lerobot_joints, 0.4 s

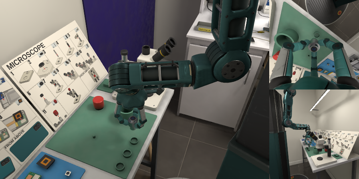R joints -45 -16 103 -38 -101 -72, 252 79 98, 0 0 -100, -41 91 0, 27, tips 0 -23 152, 19 11 152, -18 10 152. Torso joints 843. Base. Camera -138 462 677, 55 -55 -63, -72 -69 -1
{"j1.pos": -44.9, "j2.pos": -15.5, "j3.pos": 103.1, "j4.pos": -37.5, "j5.pos": -101.2, "j6.pos": -72.3, "grip.pos": 18, "thumb_x.pos": 0.0, "thumb_y.pos": -22.6, "thumb_z.pos": 151.5, "index_x.pos": 19.0, "index_y.pos": 11.0, "index_z.pos": 152.2, "middle_x.pos": -18.1, "middle_y.pos": 10.4, "middle_z.pos": 151.9, "t1.pos": 843.2, "forward.pos": 0.0, "left.pos": 0.0, "turn_left.pos": 0.0}

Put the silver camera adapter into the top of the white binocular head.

{"j1.pos": -31.4, "j2.pos": -14.0, "j3.pos": 119.3, "j4.pos": -41.5, "j5.pos": -105.4, "j6.pos": -95.4, "grip.pos": 8, "thumb_x.pos": 0.0, "thumb_y.pos": -0.7, "thumb_z.pos": 140.2, "index_x.pos": -9.4, "index_y.pos": -5.7, "index_z.pos": 133.7, "middle_x.pos": 10.0, "middle_y.pos": -5.0, "middle_z.pos": 133.5, "t1.pos": 843.2, "forward.pos": 0.2, "left.pos": 0.0, "turn_left.pos": 0.0}
